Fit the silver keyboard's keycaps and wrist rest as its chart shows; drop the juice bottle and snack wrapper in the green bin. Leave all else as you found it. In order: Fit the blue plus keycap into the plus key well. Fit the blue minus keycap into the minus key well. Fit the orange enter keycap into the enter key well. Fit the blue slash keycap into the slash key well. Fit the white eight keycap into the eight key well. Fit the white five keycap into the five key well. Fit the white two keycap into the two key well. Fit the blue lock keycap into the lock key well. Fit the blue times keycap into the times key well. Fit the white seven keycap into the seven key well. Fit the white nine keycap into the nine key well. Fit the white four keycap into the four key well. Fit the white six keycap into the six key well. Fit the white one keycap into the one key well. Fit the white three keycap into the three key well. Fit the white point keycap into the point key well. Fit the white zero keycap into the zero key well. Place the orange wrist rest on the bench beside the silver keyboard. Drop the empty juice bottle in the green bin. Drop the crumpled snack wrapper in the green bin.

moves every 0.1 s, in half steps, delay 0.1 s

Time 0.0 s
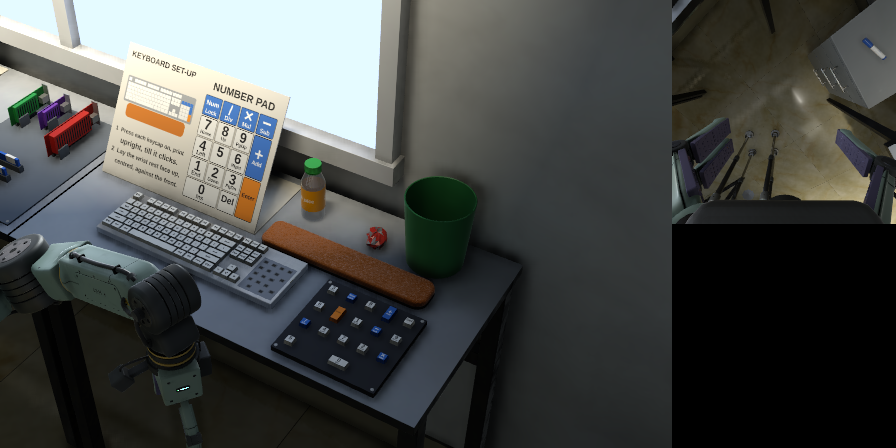C541 R445781465500600500537500407120e383759518

hold
B502499501
B508496505
B516492511
B525488516
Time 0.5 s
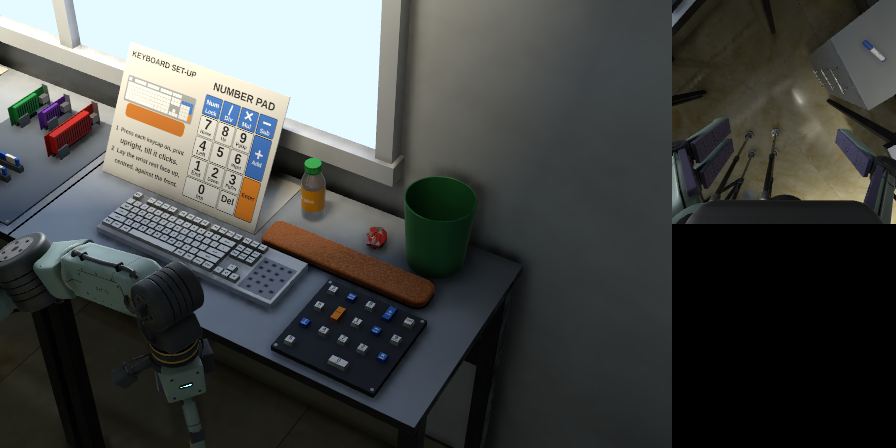C541 R446781466500600500538500407120e384759518

B533484520
B540481525
B546479529
B552476533
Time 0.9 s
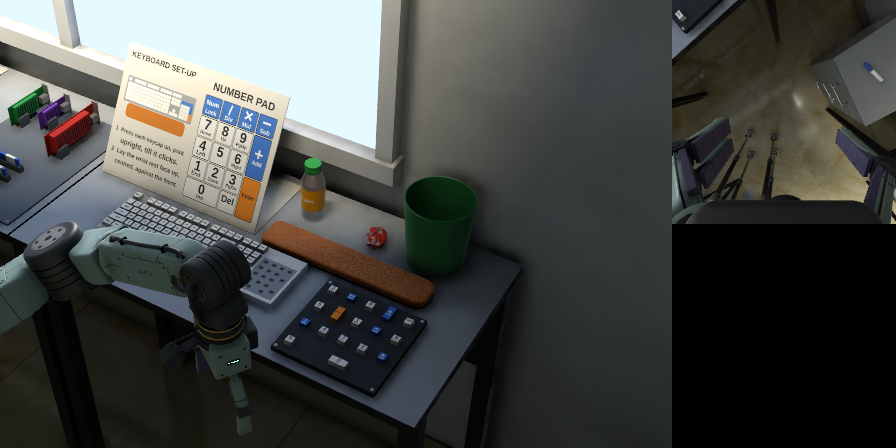C541 R460781476500600500543500410120e395759525

B556474536
B560472539
B563471541
B563471540
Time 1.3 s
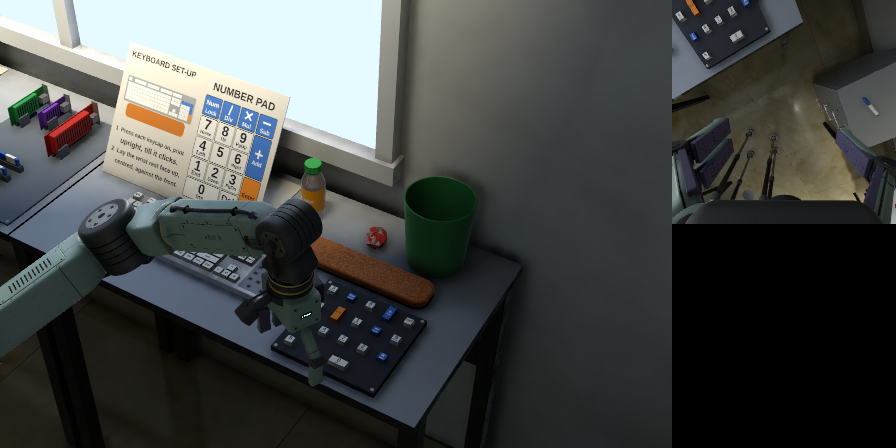C541 R486781500500600500554500416120e413759539

B565471541
B563471540
B563471540
B558473537
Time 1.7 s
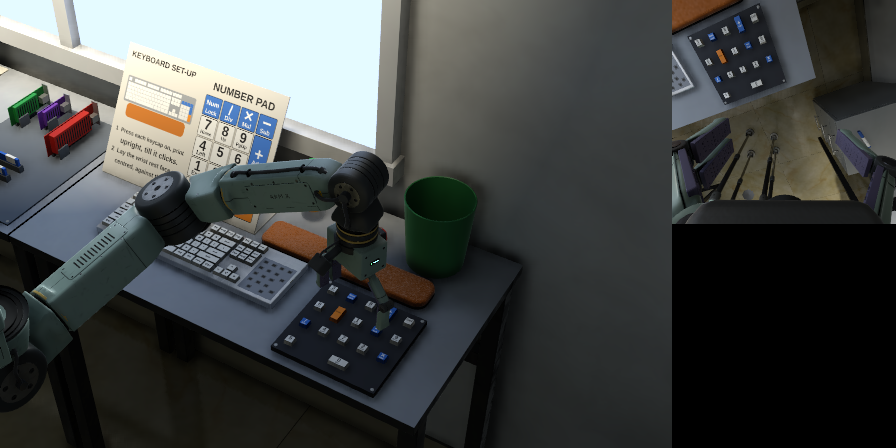C541 R509781528500600500564500423120e432759557

B556475535
B550477532
B545479529
B537482524
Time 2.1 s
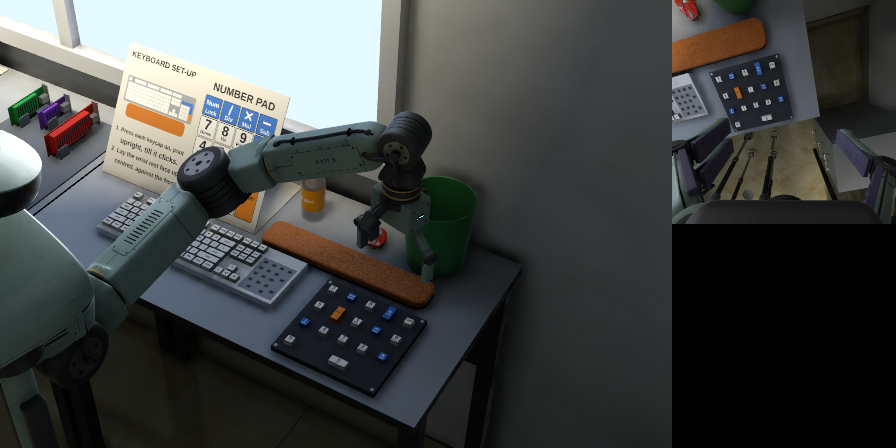C541 R526781552500600500571500430120e447759574

B530485519
B522489514
B515493510
hold
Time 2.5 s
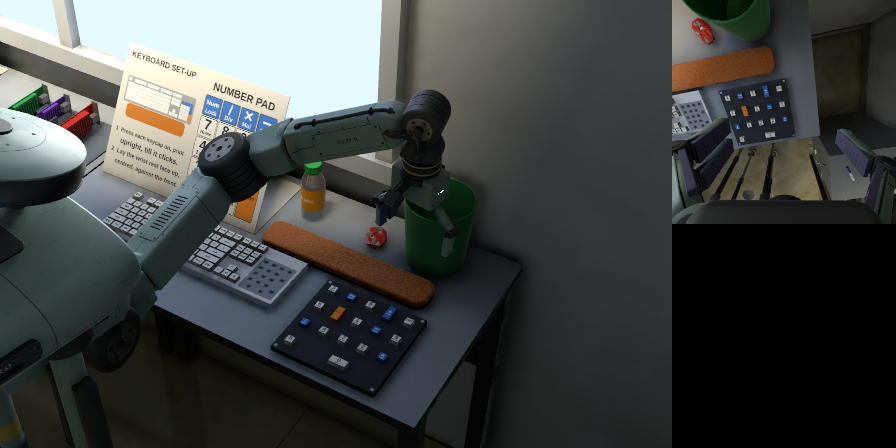C541 R534781566500600500575500434120e454759585

hold
hold
hold
hold
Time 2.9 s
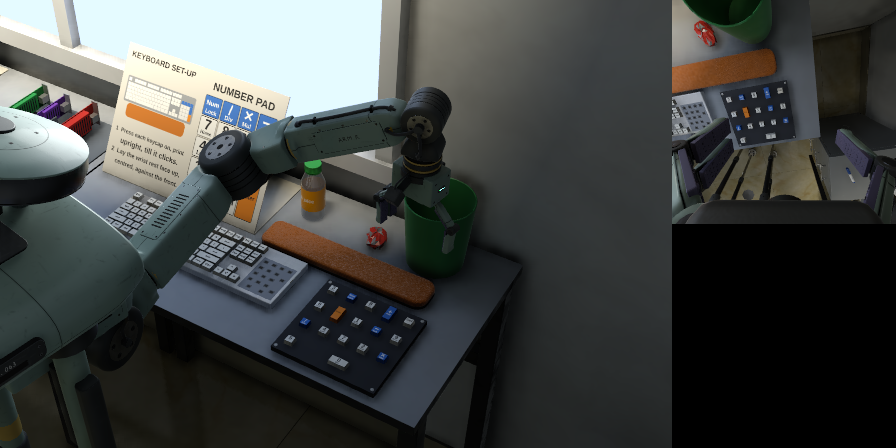C541 R534781566500600500575500434120e455759586

hold
hold
R498512504500498500460e489494505
R491528509500498500460e475490513
R484552519500494500460e458490523
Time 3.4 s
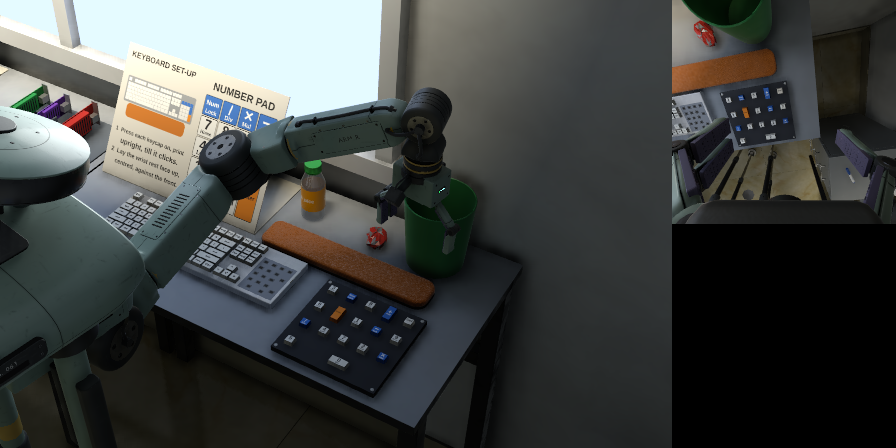C541 R534781567500600500575500434120e454759586

R477574526500490500460e453508531
R471590531500484500460e455532537
R466598532500482500460e452548540
R468606531498484501460e455556537
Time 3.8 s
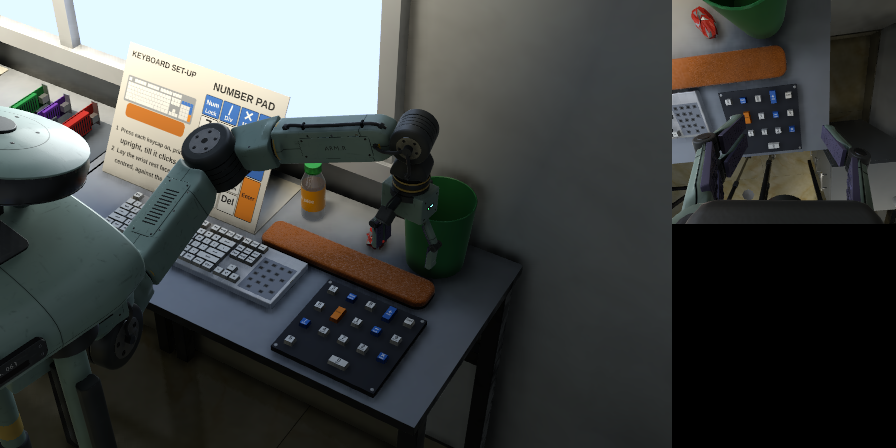C541 R529796572500600501580500440088e445761592

R475604523498486501460e464552529
R483600515500490500460e474550522
R493586507500496500467e485544513
R498564501
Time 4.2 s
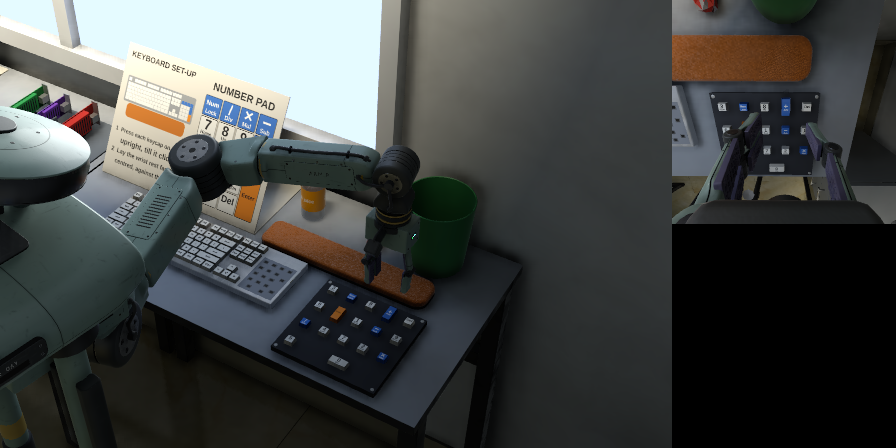C541 R524819577500600500586500449051e437772599

R500540500
R500516500
hold
hold
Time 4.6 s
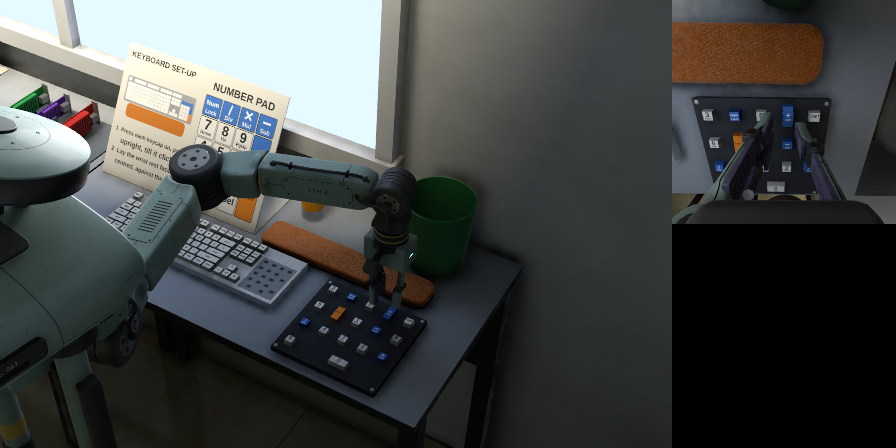C541 R523828577500600500586500449027e437777600

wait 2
R504508499
R507518500
R510532500500502500500
R513538501
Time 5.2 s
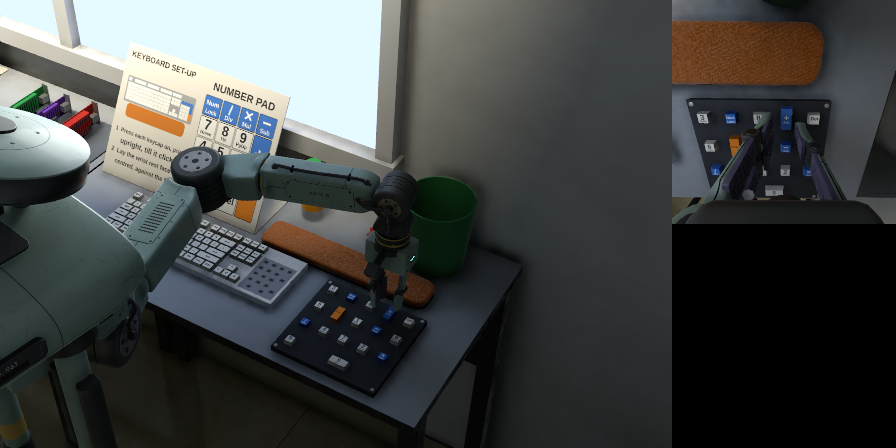C541 R524831577499600500586500449027e437778600

R510534500
R503524500
R500512500
hold
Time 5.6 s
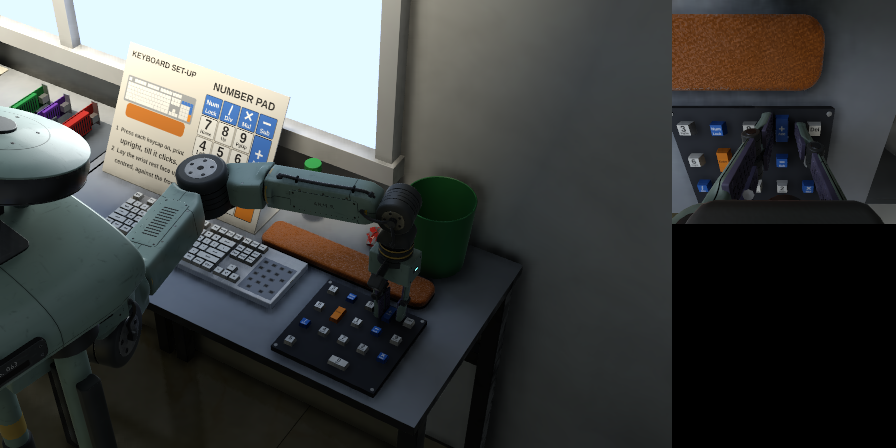C541 R526837577499600500585501448027e439782599

hold
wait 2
R497500502
Re494492502
R496500501
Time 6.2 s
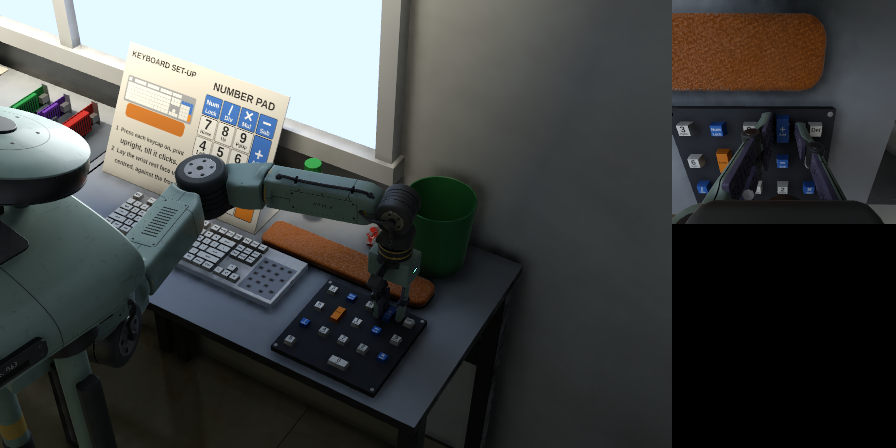C541 R526838577500600500586500448027e439782600

hold
hold
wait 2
R500500500500500500484
hold
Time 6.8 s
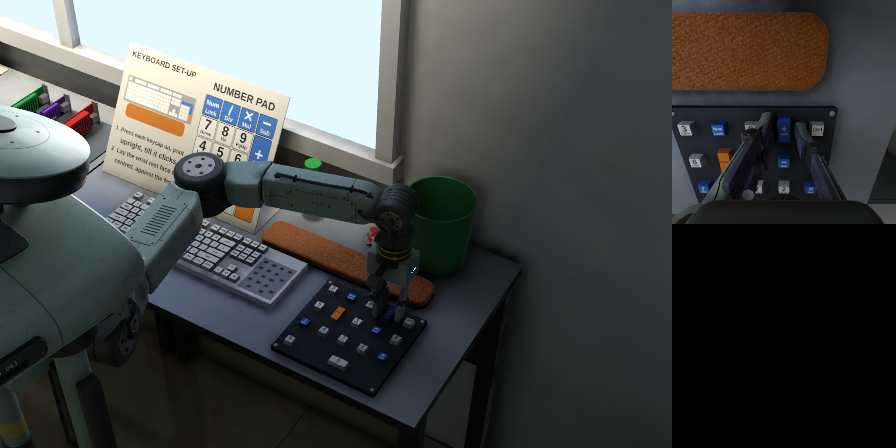C541 R525838577500600500586500448027e438781600

hold
hold
hold
hold
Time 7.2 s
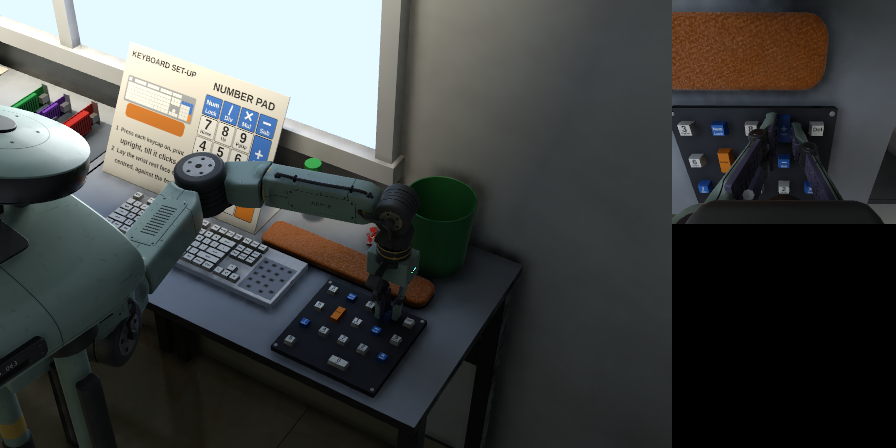C541 R525838577500600500586500448016e438781600

R500494500500500500495
R502484499
R494474502
R480466510
R456468522
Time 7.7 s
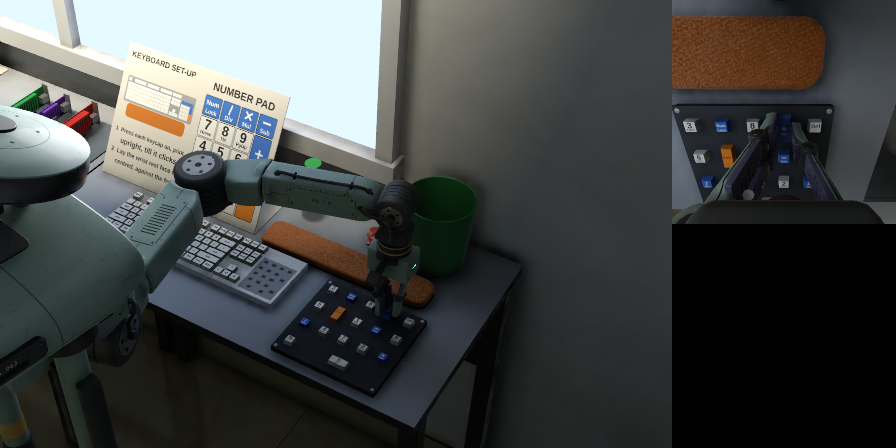C541 R525835577500600500586500448016e438780600

R432480532e431488520
R417492538
R406498541
R403500540
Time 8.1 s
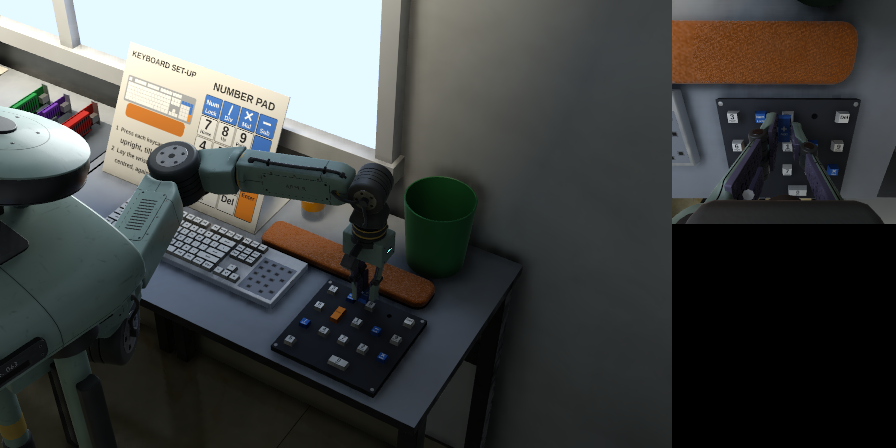C541 R512830584500600500586500448016e424778604

R408500540e403502509
R407500542e404502503
R406504541e402504497
R412508539e408506492
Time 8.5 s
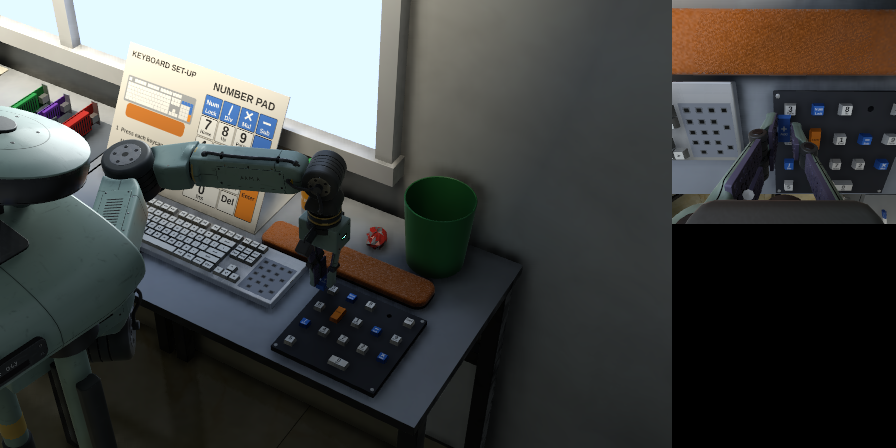C541 R492830592500600500586500448016e403779606

R423510534
R443512524
R468516513
R487514507
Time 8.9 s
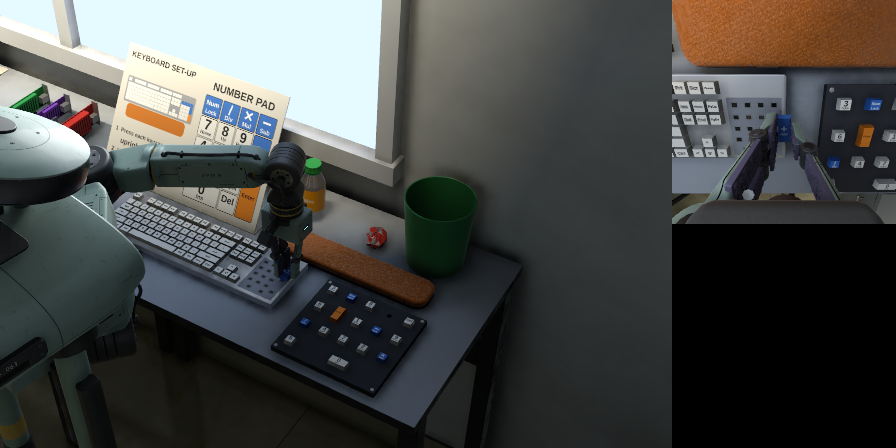C541 R475832599500600500586500448016e385782604

hold
hold
hold
hold
hold
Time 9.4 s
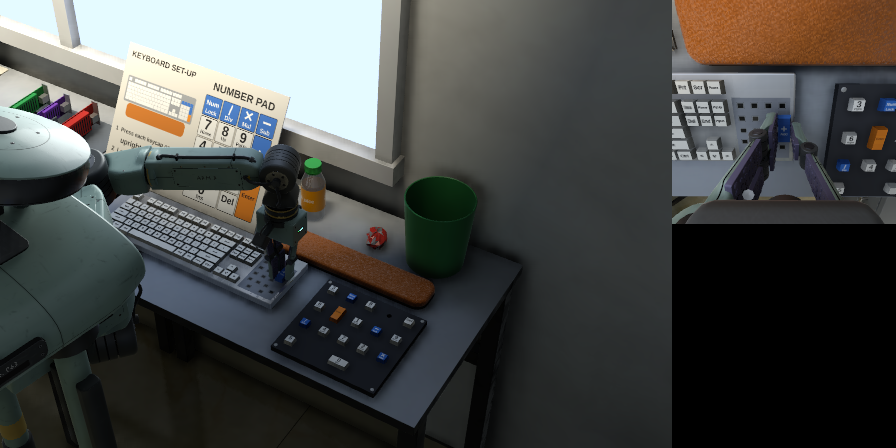C541 R474834600500600500586500448016e384783604

R497502500
R494504499
R496508501
R498510501
R500508500
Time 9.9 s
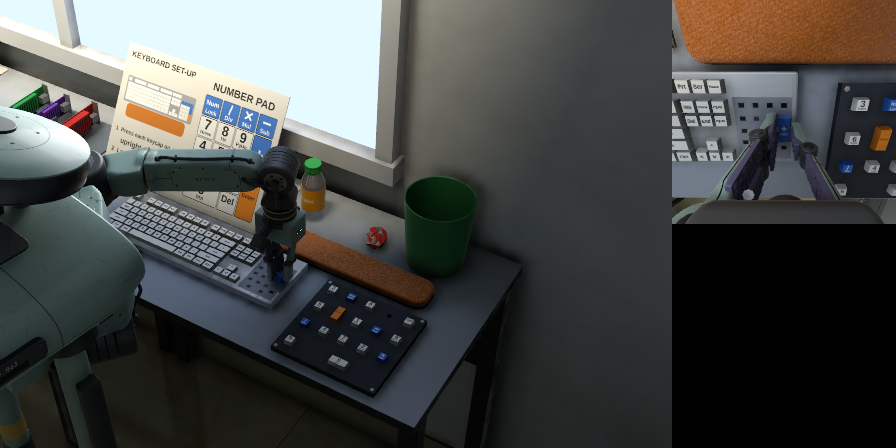C541 R473835600500600500586500448016e383783604

hold
hold
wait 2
R500500500500500500515
R500500500500500500512
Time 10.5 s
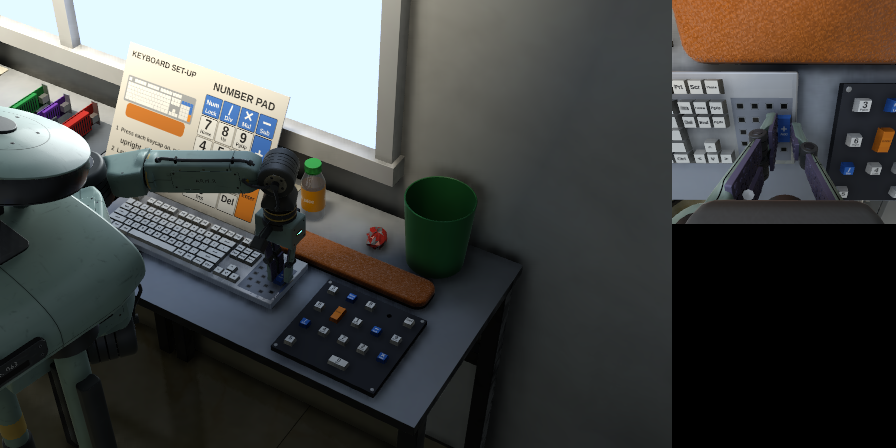C541 R473835600500600500586500448016e383784604

hold
hold
hold
hold
R498496501501500502500
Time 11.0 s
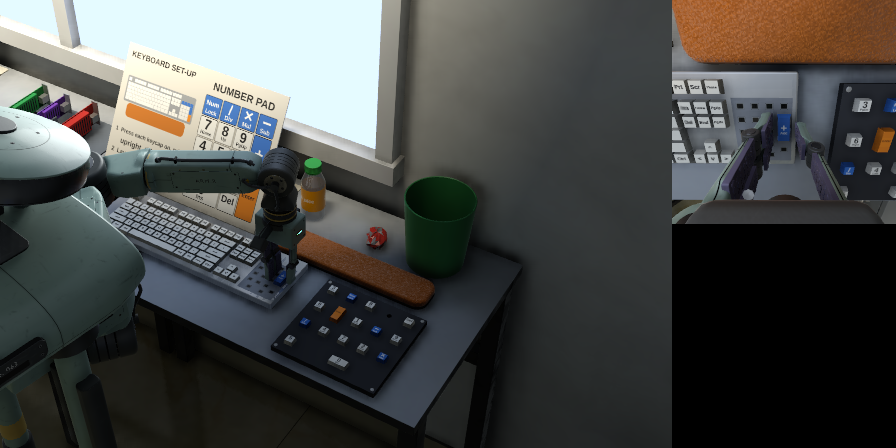C541 R473835600500600500586500448028e383784604

R494490502504500505500
R489488505506500508500
R484492512505500511500
R485502511504500509500
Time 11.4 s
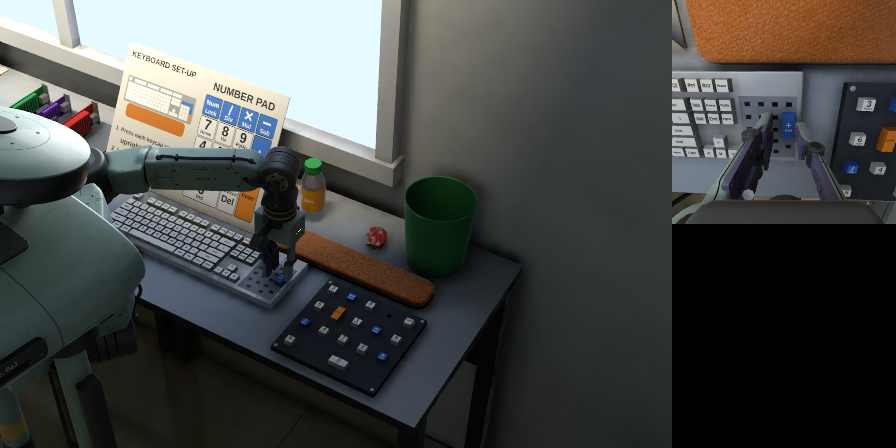C541 R472834601497600502586504448028e384782604

R492514506
R496508501
R497488502
R498480501e499482498
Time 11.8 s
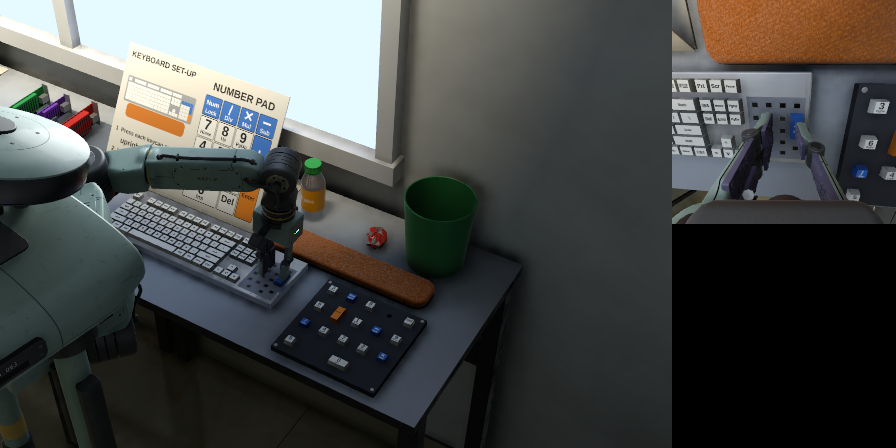C541 R469834602493600504585508448028e384781604

hold
hold
hold
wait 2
R508498494
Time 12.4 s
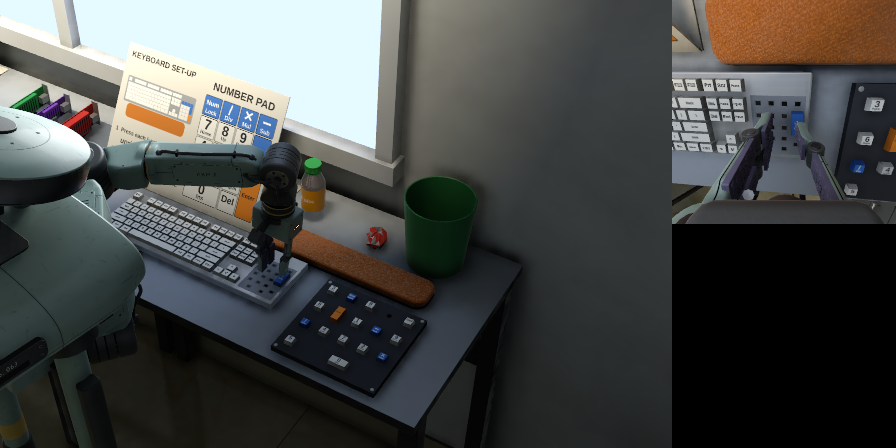C541 R469832602493600504585509448028e384778603

R521496485
R540494471
R558496458499500498500
R574498446498500494500e570496508
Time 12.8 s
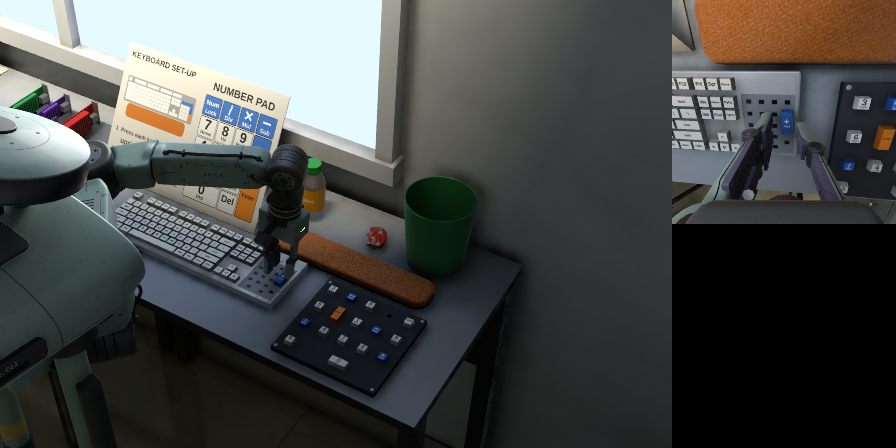C541 R472831600492600504585509448028e389778604

R581500441497500492500
R583500437495500494500
R581502439495500494500
R583500437497500492500e583498495
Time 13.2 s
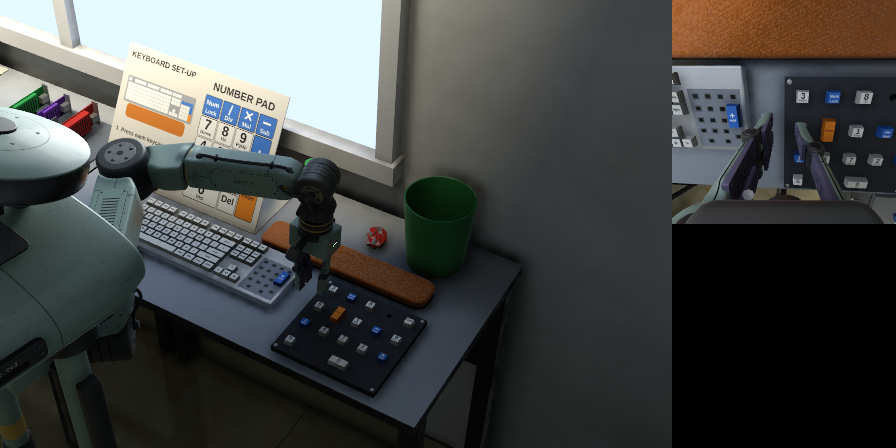C541 R488831589496600503586505448028e405778606

R584498439498500494500e586494489
R586498438e594496484
R578506441e585500481
R560518454
